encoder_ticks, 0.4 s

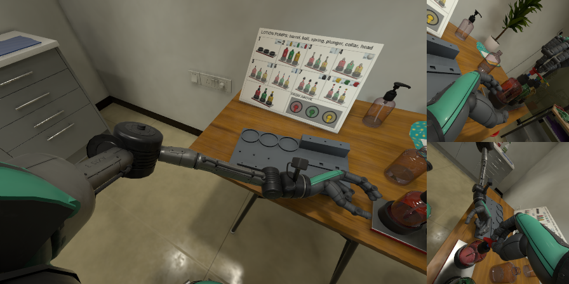R joints 55 72 -41 100 118 -70 -65, 485 -261 944, 12 16 -98, 15 97 18, 0, tips 15 40 123, 24 56 125, 6 52 124, -10 41 61, -21 40 55. L joints 68 24 -100 85 62 17 85, 463 -168 829, -28 -95 -14, -96 28 1, 45, tips 15 -17 124, 24 -77 125, 6 -77 125, -10 -40 66, -22 -39 60. Torso joints 219. Base. Head 27 39. Camera 142 39 1269, 59 35 -73, 45 -89 -7
2673,2866,1579,3189,3389,1250,1313,0,15,40,123,24,56,125,6,52,124,-10,41,61,-21,40,55,2820,2323,906,3012,2755,2243,3017,45,15,-17,124,24,-77,125,6,-77,125,-10,-40,66,-22,-39,60,219,0,0,2048,2354,2491

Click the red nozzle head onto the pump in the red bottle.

2716,2826,1556,3165,3335,1193,1366,0,15,42,123,23,55,125,7,54,125,-10,41,60,-21,40,55,2821,2322,905,3010,2754,2243,3019,45,15,-17,124,23,-76,125,6,-77,125,-10,-40,65,-21,-39,60,219,0,0,2048,2354,2491
